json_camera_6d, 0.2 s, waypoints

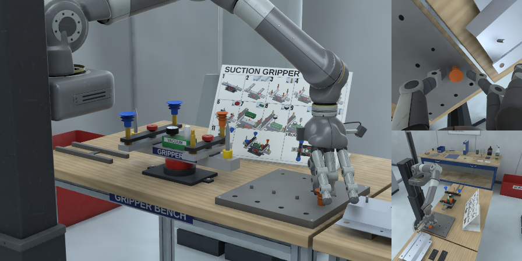R 300 140 1539, 1 99 16, 12 16 -98, 45, tips 0 -36 176, 30 124 157, 0 33 178, -30 124 157. Base. Camera 555, -1 -97 -24
{"arm": {"position": [0.300, 0.140, 1.539], "rotation": [0.993, -0.029, 0.118, 0.121, 0.162, -0.979], "gripper": 0.045, "thumb": [0.000, -0.036, 0.176], "index": [0.030, 0.124, 0.157], "middle": [0.000, 0.033, 0.178], "ring": [-0.030, 0.124, 0.157]}, "base": [0.000, 0.000, 0.000]}

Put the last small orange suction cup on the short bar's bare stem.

{"arm": {"position": [0.299, 0.142, 1.540], "rotation": [0.993, -0.033, 0.117, 0.121, 0.162, -0.979], "gripper": 0.045, "thumb": [0.000, -0.036, 0.176], "index": [0.030, 0.125, 0.157], "middle": [0.000, 0.033, 0.178], "ring": [-0.030, 0.124, 0.157]}, "base": [0.000, 0.000, 0.000]}
